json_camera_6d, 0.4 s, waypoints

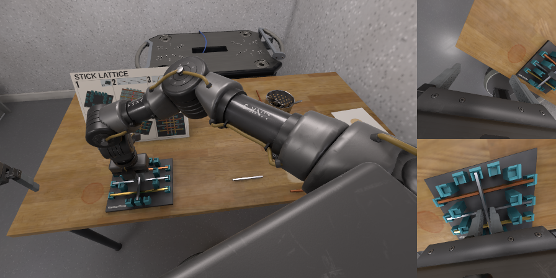R -251 140 683, 0 61 79, 99 -9 7, 16. L -530 151 502, 0 62 79, 90 -35 27, 110. Base. Head -26 52. Camera 664, 0 -62 -79
{"right": {"position": [-0.251, 0.140, 0.683], "rotation": [-0.118, -0.785, 0.609, 0.993, -0.093, 0.071], "gripper": 0.016}, "left": {"position": [-0.530, 0.151, 0.502], "rotation": [-0.439, -0.708, 0.553, 0.899, -0.346, 0.270], "gripper": 0.110}, "base": [0.000, 0.000, 0.000], "head": [-0.454, 0.908]}

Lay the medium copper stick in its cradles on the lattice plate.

{"right": {"position": [-0.245, 0.120, 0.667], "rotation": [-0.113, -0.785, 0.609, 0.994, -0.090, 0.068], "gripper": 0.016}, "left": {"position": [-0.530, 0.151, 0.502], "rotation": [-0.439, -0.708, 0.553, 0.899, -0.346, 0.270], "gripper": 0.110}, "base": [0.000, 0.000, 0.000], "head": [-0.454, 0.908]}
